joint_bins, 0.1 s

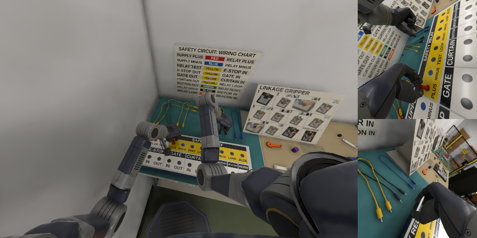R joints -19 31 27 80 -54 -109 80, 465 -319 106, -5 1 -100, -23 -97 0, 12, tips 15 28 124, 15 66 125, 7 44 74, -10 40 66, -22 39 59. L joints -7 19 -25 90 23 -71 -37, 458 -52 86, 15 4 -99, -38 92 -2, 12, tips 14 -31 125, 25 -59 126, 6 -58 126, -10 -43 56, -22 -42 51. Torso joints 702. Base. Head -11 52. Camera 108 -15 707, 61 -12 -78, -19 -98 0

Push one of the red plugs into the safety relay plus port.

128 128 128 128 128 128 128 31 128 128 128 128 128 128 128 128 128 128 128 128 128 128 128 128 128 128 128 128 128 128 32 129 125 128 128 132 128 128 131 128 128 128 130 128 128 130 128 128 128 128 128 128
